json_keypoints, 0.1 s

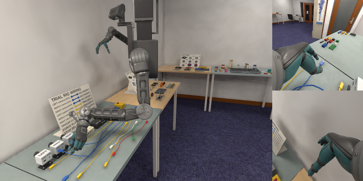R 399 -352 552, 0 0 -100, 100 0 0, 96, tips 15 -12 123, 21 106 124, 4 106 125, -13 107 122. L 420 559 114, 51 38 -77, 57 -82 -3, 17, tips 15 -24 124, 15 -70 126, 6 -43 75, -10 -40 66. Base. Camera 24 1303 681, 4 -95 -30, -100 -3 -4
{"right": {"points": [399.0, -352.4, 671.8, 341.0, -352.4, 551.8, 457.0, -352.4, 551.8], "thumb": [14.9, -12.1, 123.1], "index": [21.1, 105.7, 124.2], "middle": [3.9, 106.3, 125.3], "ring": [-12.5, 106.7, 121.6]}, "left": {"points": [358.8, 513.8, 206.5, 430.1, 544.0, 113.0, 408.9, 574.6, 114.1], "thumb": [14.9, -24.2, 124.3], "index": [15.4, -70.1, 125.6], "middle": [6.4, -43.0, 74.5], "ring": [-9.8, -40.2, 65.8]}, "base": [0.0, 0.0, 0.000]}

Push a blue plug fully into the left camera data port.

{"right": {"points": [398.8, -352.1, 671.5, 340.8, -352.1, 551.5, 456.8, -352.0, 551.5]}, "left": {"points": [356.9, 515.7, 200.1, 422.5, 557.6, 106.8, 396.5, 584.3, 108.0], "thumb": [14.8, -24.3, 124.3], "index": [15.3, -69.8, 125.6], "middle": [6.4, -43.1, 74.1], "ring": [-9.9, -40.1, 65.0]}, "base": [0.1, 0.0, 0.000]}
